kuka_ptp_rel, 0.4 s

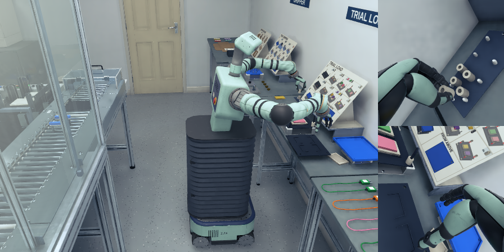R joints 68 98 -55 121 107 -56 29, 474 -290 142, 0 0 -100, 85 52 0, 78, tips 13 -6 104, 18 85 105, 4 84 105. L joints 67 76 -58 74 104 -56 17, 630 427 72, 1 0 -100, -98 18 0, 11, tips 13 -28 104, 18 -51 106, 3 -52 106. Torso joints 210. Base. Camera -231 -1599 877, 1 88 -47, 100 -3 -3

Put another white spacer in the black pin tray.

R: PTP_REL {A1 -0.07, A2 -0.24, A3 -0.10, A4 -0.17, A5 -0.17, A6 0.00, A7 0.01}
R: GRIP(77.5)
L: PTP_REL {A1 3.67, A2 4.49, A3 -3.84, A4 22.37, A5 -9.83, A6 -1.83, A7 21.57}
L: GRIP(0.0)
